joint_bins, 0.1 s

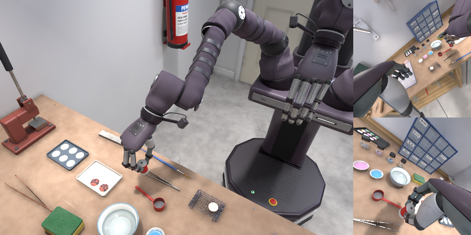R joints 9 48 10 67 -58 35 44, 820 -330 91, 3 -1 -100, 97 -26 3, 10, tips 15 27 140, 24 52 141, 6 52 140, -10 36 58, -23 36 52. L joints -8 18 38 105 -60 60 69, 564 -8 295, 0 0 -100, -100 0 0, 114, tips 15 24 137, 21 -109 141, 4 -109 141, -13 -110 136, -28 -111 118. Torso joints 532. Camera 1172 20 719, -62 -40 -67, -54 84 0

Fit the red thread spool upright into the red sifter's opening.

125 131 128 125 125 129 132 0 128 128 128 128 128 128 128 128 128 128 128 128 128 128 128 128 128 128 128 128 128 128 255 128 128 128 128 128 128 128 128 128 128 128 128 128 128 128 128
